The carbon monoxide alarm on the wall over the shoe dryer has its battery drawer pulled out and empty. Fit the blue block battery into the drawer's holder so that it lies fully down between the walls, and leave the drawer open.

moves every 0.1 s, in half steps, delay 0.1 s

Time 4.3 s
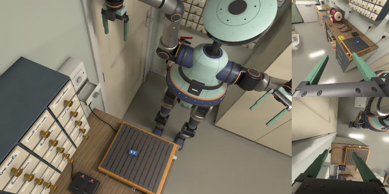C558 R478655416501600500592499460080e539630433 L636686340434558452433484572080e723701387

hold
R496506503504502500500
R492514507512506500500e499508470
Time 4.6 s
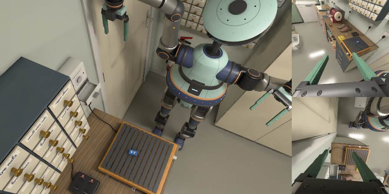C558 R478655416501600500591500460080e539630433 L636686340434558452433484572080e723701387

R487524511522512501500e501514445
R487530516531516501500e499520436
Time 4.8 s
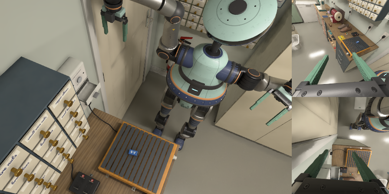C558 R477657417501600504591501458080e538630430 L636686341434558451433484572080e723701387

R488532521536520502500e497522439
R492530527540522502500e496522445
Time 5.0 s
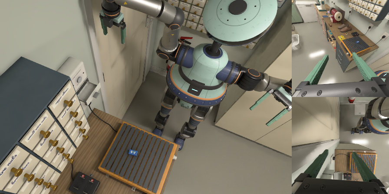C558 R476661419501598519587508452080e538632423 L636686340434558452433484572080e723701387

R494528531542522503500e498524451
R498524529542520503500e497526452
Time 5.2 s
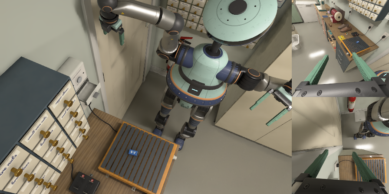C558 R475663422502595530584514447080e538635417 L636686340434558451433484572080e723701387

R504518530543522501500e497526452
R510514528543522501500
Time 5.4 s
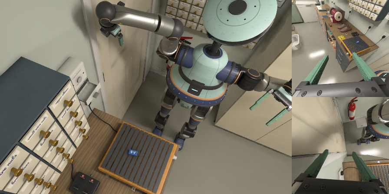C558 R475667426505588548578526443080e538638412 L636686340434558451433484572080e723701387

R515510527543520501500
R520504525541520500500
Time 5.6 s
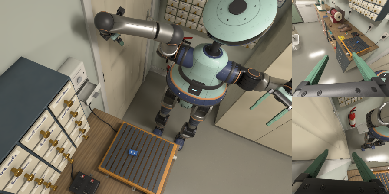C558 R476668429510579561573536442080e538641407 L636686340434558452433484572080e723701387

R527500522541520500500e502530463
R532498520542522498500e505530466
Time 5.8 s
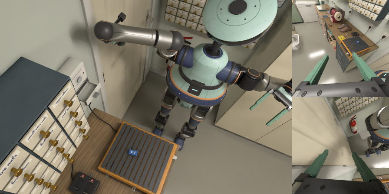C558 R479668431515569571569544443080e538644402 L636686340434558452433484572080e723701387

R537496516542524498500
R543494510540524497500
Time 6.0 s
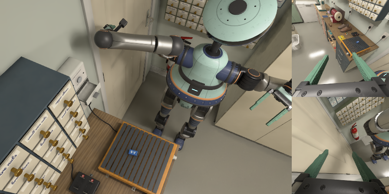C558 R482668433522556580565553445080e539647398 L636686340434558451433484572080e723701387

R549494507540526495500e504558447
R553494504538528494497e496592429
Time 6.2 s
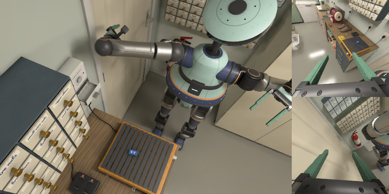C558 R487667434530543585560561448080e540652394 L636686340434558451433484572080e723701387

R557496497533530493500e484626422
R558496491531532494500e469648432
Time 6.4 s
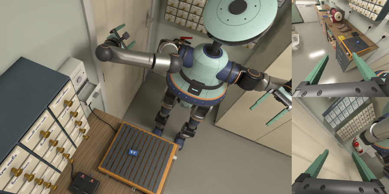C558 R493666435540530586556566450077e540661387 L636686340434558451433484572080e723701387

R561498486528534495500e454660452
R559502480523534496500e436666476
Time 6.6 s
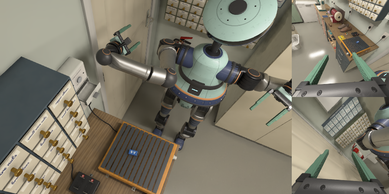C558 R500666434551520583551571451077e537677379 L636686340434558452433484572080e723701387

R558504477519532499500e423658503
R558506473516534500500e405654532
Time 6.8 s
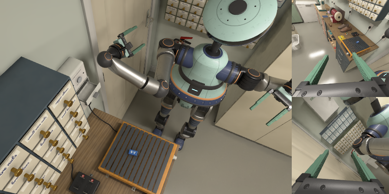C558 R507666431561514578545574451077e530694376 L636686340434558451433484572080e723701387

R561510468515536502500e398636556
R562518459513540505500e396616577
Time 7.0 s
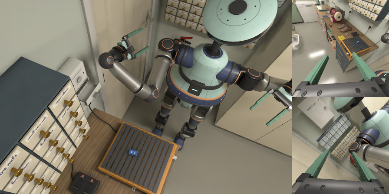C558 R513667428571510570539578450077e521711379 L636686340434558452433484572080e723701387

R565524449510544510500e401586587
R561532443507546516497e412560589
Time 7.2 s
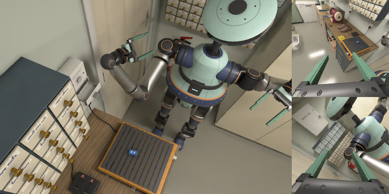C558 R520669423580509560529581449077e510724387 L636686340434558452433484572080e723701387

R556540440504546518507e427540583
R547546437502544522500e438522575
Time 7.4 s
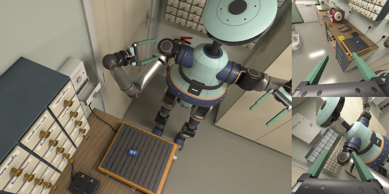C558 R527673416588513546515584448074e501731396 L636686340434558452433484572080e723701387

R537552434499542527500e442506571
R524558431498540529500e450500566
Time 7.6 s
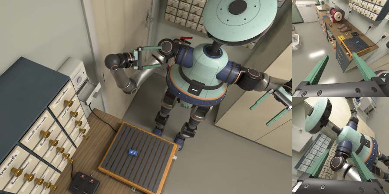C558 R531677411591518536504585447074e494734404 L636686340434558452433484572080e723701387

R514562430497538530500e456492558
R501566428498538533503e462486552
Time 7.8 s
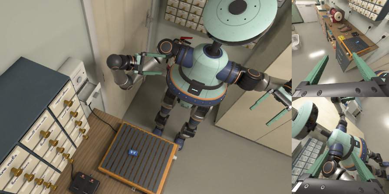C558 R534686402593531520483584448074e489734411 L636686340434558452433484572080e723701387

R492568427498536536500e461480554
R482570426498534536494e458470559
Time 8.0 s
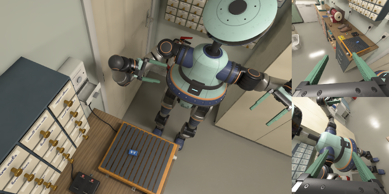C558 R534693394590543508466580451077e485733417 L636686340434558452433484572080e723701387

R475572425498534536500e460464560
R469576419498534537495e465456556
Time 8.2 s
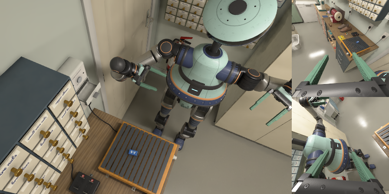C558 R532702386584555499451575456071e481730423 L636686340434558452433484572080e723701387

R466580413498534537500e468450549
R464582409500534537500e476454535
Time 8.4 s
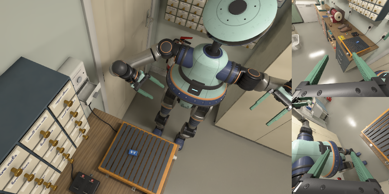C558 R529711378575566490436567462069e477726429 L636686340434558451433484572080e723701387

R460586407500536537500e491474504
R460588403498536536500
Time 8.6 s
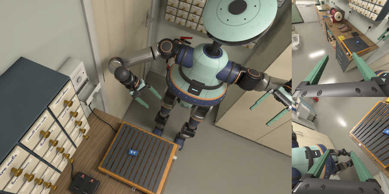C558 R525720368563575483423558471069e475721432 L636686340434558451433484572080e723701387

R463588402497536535500
R466588404497536535500
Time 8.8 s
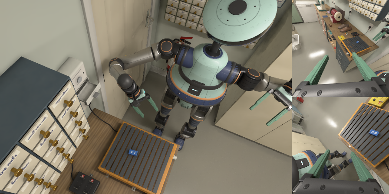C558 R521731358550583476414547481069e475721430 L636686340434558451433484572080e723701387

R468588405495536534500
R466586408492536535500
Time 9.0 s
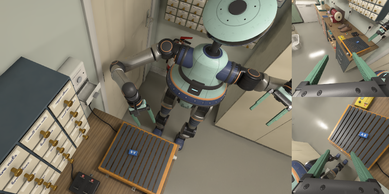C558 R518741348536589470407535492069e477722426 L636686340434558451433484572080e723701387

R462584415490536535500
R457574428488532534500
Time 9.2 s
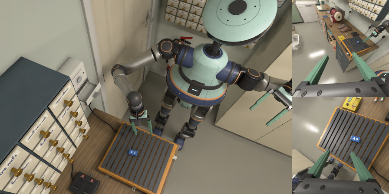C558 R515749341524591467403526501069e479725422 L636686340434558451433484572080e723701387

R454564443487528532500
R456548460488524525500
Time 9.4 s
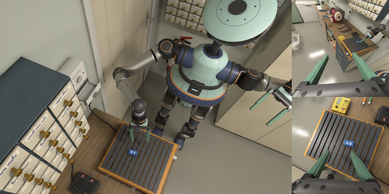C558 R509760333505592461401511513069e481727419 L636686340434558451433484572080e723701387

R463530475490518517500
R474516485491510511500
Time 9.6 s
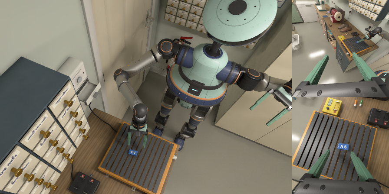C558 R506764330496591458402504519069e482729418 L636686340434558452433484572080e723701387

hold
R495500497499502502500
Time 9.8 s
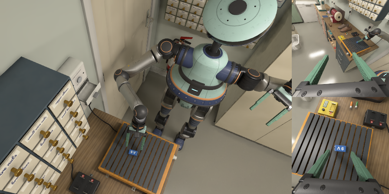C558 R503767328490589456403500523069e483730418 L636686340434558452433484572080e723701387

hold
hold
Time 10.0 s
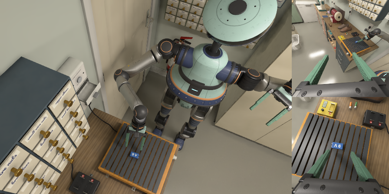C558 R503767328489589456403500523069e483730418 L636686340434558452433484572080e723701387

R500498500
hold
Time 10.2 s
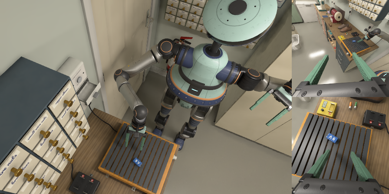C558 R503766328489589456403500523069e483730418 L636686340434558452433484572080e723701387

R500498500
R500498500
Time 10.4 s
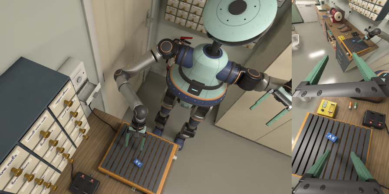C558 R503766328489589456403500523069e483730418 L636686340434558452433484572080e723701387

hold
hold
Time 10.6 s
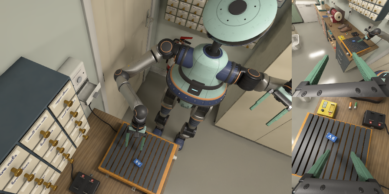C558 R503766328489589456403500523069e483730418 L636686340434558452433484572080e723701387

R504500493500508500500
R508500486500516500500
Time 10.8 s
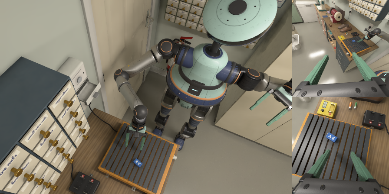C558 R503766328489589456403500524069e483730418 L636686340434558452433484572080e723701387

R514502478500526500500
R517502473500532500500
